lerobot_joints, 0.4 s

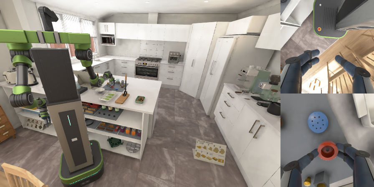R joints 37 17 83 -18 -63 -151, 508 -576 950, 1 0 -100, -47 88 -1, 41, tips 0 -28 144, 12 30 146, -12 30 146. L joints -4 -51 116 3 -105 4, 37 219 834, 0 0 -100, -100 0 0, 40, tips 0 29 145, 12 -28 146, -12 -28 146. Torso joints 761. Base. Camera -1209 -162 1675, 79 -43 -44, -45 -89 4
{"right_j1.pos": 36.6, "right_j2.pos": 16.8, "right_j3.pos": 82.6, "right_j4.pos": -18.1, "right_j5.pos": -62.9, "right_j6.pos": -151.3, "right_grip.pos": 33, "right_thumb_x.pos": 0.0, "right_thumb_y.pos": -28.4, "right_thumb_z.pos": 144.1, "right_index_x.pos": 11.5, "right_index_y.pos": 30.0, "right_index_z.pos": 146.5, "right_middle_x.pos": -11.5, "right_middle_y.pos": 29.6, "right_middle_z.pos": 146.4, "left_j1.pos": -4.0, "left_j2.pos": -50.7, "left_j3.pos": 115.7, "left_j4.pos": 2.6, "left_j5.pos": -104.9, "left_j6.pos": 3.9, "left_grip.pos": 31, "left_thumb_x.pos": 0.0, "left_thumb_y.pos": 28.8, "left_thumb_z.pos": 145.0, "left_index_x.pos": 11.5, "left_index_y.pos": -27.9, "left_index_z.pos": 146.4, "left_middle_x.pos": -11.5, "left_middle_y.pos": -27.9, "left_middle_z.pos": 146.4, "t1.pos": 761.1, "forward.pos": 0.0, "left.pos": 0.0, "turn_left.pos": 0.0}

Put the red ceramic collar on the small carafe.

{"right_j1.pos": 36.5, "right_j2.pos": 16.9, "right_j3.pos": 84.9, "right_j4.pos": -17.7, "right_j5.pos": -65.4, "right_j6.pos": -152.2, "right_grip.pos": 21, "right_thumb_x.pos": 0.0, "right_thumb_y.pos": 0.7, "right_thumb_z.pos": 132.1, "right_index_x.pos": 11.5, "right_index_y.pos": 3.9, "right_index_z.pos": 138.5, "right_middle_x.pos": -11.5, "right_middle_y.pos": 3.7, "right_middle_z.pos": 137.5, "left_j1.pos": -4.0, "left_j2.pos": -50.7, "left_j3.pos": 115.7, "left_j4.pos": 2.6, "left_j5.pos": -104.9, "left_j6.pos": 4.0, "left_grip.pos": 32, "left_thumb_x.pos": 0.0, "left_thumb_y.pos": 29.1, "left_thumb_z.pos": 145.1, "left_index_x.pos": 11.5, "left_index_y.pos": -27.3, "left_index_z.pos": 146.5, "left_middle_x.pos": -11.5, "left_middle_y.pos": -27.3, "left_middle_z.pos": 146.5, "t1.pos": 761.1, "forward.pos": 0.1, "left.pos": 0.2, "turn_left.pos": 0.0}
